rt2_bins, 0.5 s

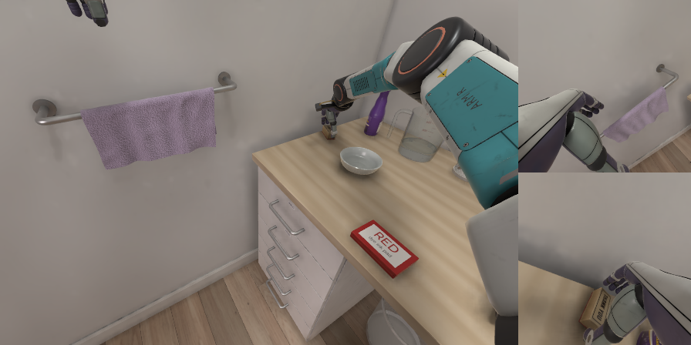R 661 -644 813, -1 -18 -98, 91 -41 7, 77, tips 15 1 122, 21 93 122, 4 93 123, -13 94 119, -28 93 103. L 572 -40 1187, 0 0 -100, -100 0 0, 93, tips 15 10 122, 21 -103 119, 4 -105 123, -13 -106 119, -28 -102 98. Camera 149 -43 1205, 67 -39 -63, -50 -86 0

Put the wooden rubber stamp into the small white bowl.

0 127 128 121 127 127 128 131 128 132 128 128 122 128 128 122 128 128 119 128 128 121 130 128 128 128 128 128 128 0 128 128 128 128 128 128 128 128 128 128 128 128 128 128 128
